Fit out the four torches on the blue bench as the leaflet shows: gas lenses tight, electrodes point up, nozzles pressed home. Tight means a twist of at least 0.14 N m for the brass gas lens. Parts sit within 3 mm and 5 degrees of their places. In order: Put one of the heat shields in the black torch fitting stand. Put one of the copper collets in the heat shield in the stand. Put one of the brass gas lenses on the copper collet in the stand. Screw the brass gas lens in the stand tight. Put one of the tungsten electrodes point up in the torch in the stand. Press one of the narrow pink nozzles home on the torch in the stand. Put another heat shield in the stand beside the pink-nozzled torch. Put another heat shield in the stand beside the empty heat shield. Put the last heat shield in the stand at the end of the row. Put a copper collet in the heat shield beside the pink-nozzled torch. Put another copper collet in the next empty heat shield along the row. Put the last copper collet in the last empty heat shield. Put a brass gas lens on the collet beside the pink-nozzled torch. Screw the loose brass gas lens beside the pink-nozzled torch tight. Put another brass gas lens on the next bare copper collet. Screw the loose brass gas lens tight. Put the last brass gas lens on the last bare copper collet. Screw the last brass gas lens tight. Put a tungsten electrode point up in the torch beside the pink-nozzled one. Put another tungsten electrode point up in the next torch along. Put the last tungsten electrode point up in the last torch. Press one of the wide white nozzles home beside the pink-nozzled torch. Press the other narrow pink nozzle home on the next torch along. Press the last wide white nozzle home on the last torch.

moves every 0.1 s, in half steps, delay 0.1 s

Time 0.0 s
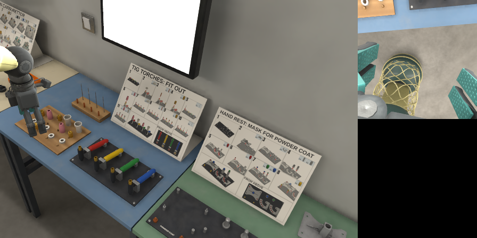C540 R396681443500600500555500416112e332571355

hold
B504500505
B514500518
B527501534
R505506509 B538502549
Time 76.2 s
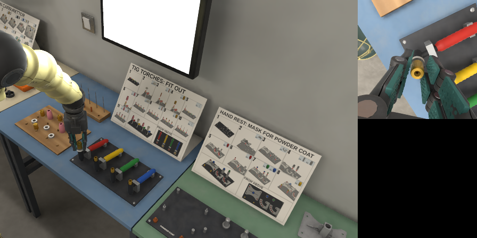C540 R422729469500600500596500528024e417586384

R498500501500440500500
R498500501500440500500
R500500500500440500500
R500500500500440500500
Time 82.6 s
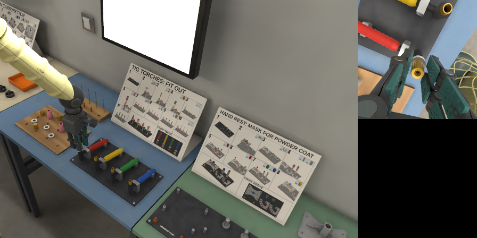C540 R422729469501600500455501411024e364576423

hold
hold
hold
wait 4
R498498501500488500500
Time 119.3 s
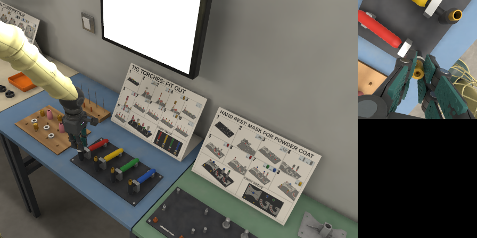C540 R422729469501600500470500404014e384575408

R500500500500500500510
hold
hold
hold
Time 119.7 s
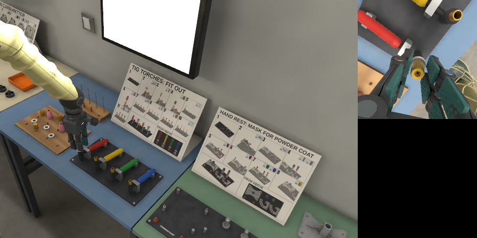C540 R422730469501600500470500404024e384575408

hold
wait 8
R498500501500492500500
R498500501500470500500
R500500500500448500500
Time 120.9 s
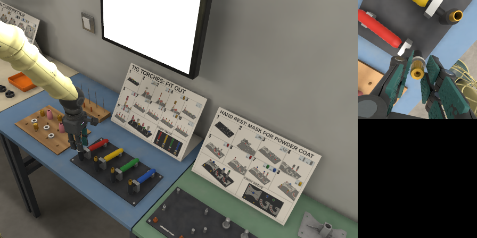C540 R422730469501600500473500404024e385575408

R500498500500440500500
R500498500499440498500
R500500500499440498500
R498500501500440500500
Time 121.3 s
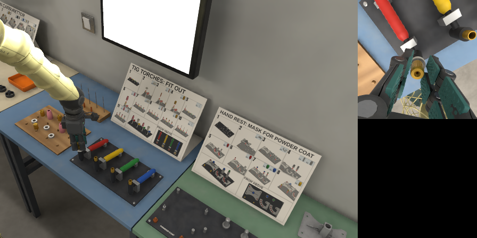C540 R422729469501600500515500401024e392576402

R500500500500440500500
R499500498500440500500
R498500501497440499500
R498500501497440499500
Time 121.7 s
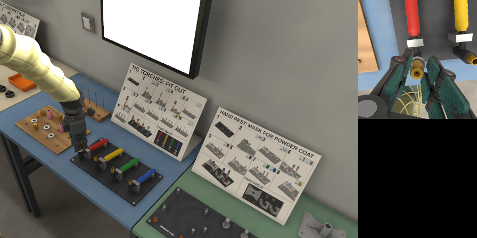C540 R422729469501600501558500419024e401579395

R501500502500440500500
R502500499500440500500
R500498500500440500500
R498498501500442500500
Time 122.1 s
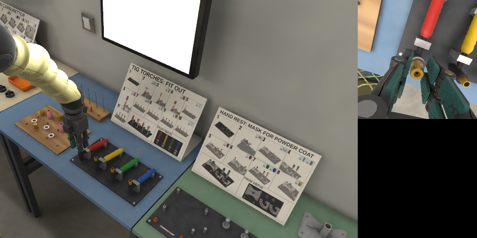C540 R422730469501600500589499454024e411583389

R498500501500440500500
R498500501500440500500
R498500501499440498500
R498500501499440498500
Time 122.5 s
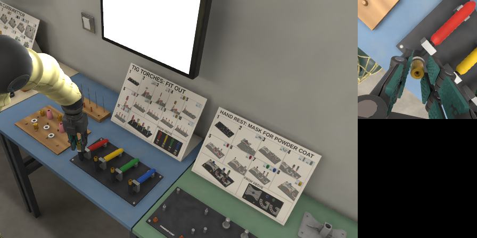C540 R422729469501600501600499498024e420588382

R498500501500440500500
R502500499498440501500
R500500500500440500500
R498500501500440500500
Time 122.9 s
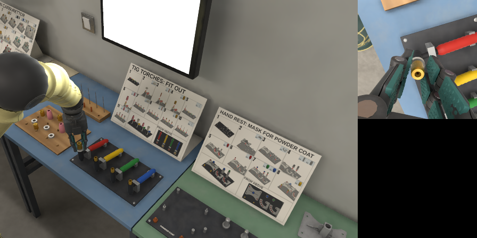C540 R422729469501600501590499543024e429594377

R498500501499440498500
R501500502499440498500
R500500500500440500500
R500500500500440500500
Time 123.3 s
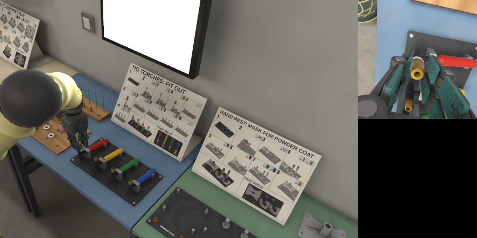C540 R422729469502600501561498579024e436601373

R499500498498448501500
R498500501500472500500
R498500501500492500500
hold
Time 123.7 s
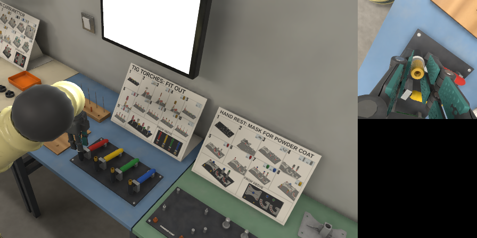C540 R422730469501600501530499595024e441606370

hold
hold
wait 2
R498500501500500500476
hold
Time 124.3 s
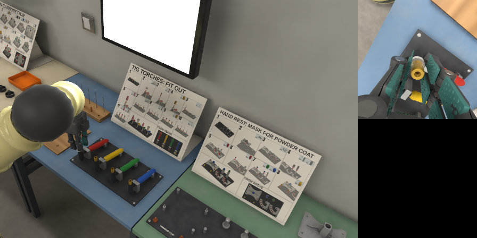C540 R422730469501600501529499596024e441606370

hold
R500498500
hold
hold
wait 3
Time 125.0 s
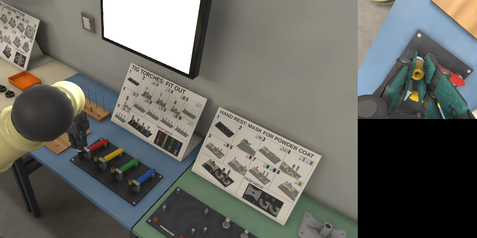C540 R422730469501600501529499596014e441606370

hold
hold
hold
R498498501
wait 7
R498498501500510500500
R498498501500540500500
R498498501500566500500
R498498501500576500500
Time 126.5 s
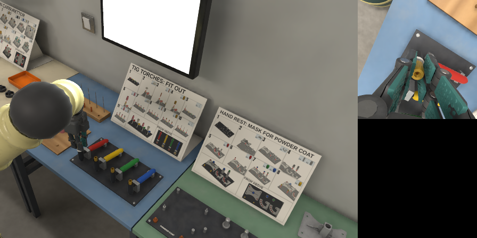C540 R422730469501600501542499591014e439604371

R498498501502574499500
R498498501502572499500
R498498501500572500500
R498498501500570500500
